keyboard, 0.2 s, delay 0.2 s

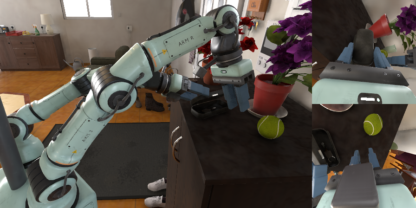R 231 252 459, 34 93 -14, 46 -29 -84, 29. L 152 284 585, 92 35 15, 35 -65 -67, 61. Camera 347, 0 48 88, 100 -1 0

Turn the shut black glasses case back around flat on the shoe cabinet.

L> d3 f2 s4 i7 j4 x9
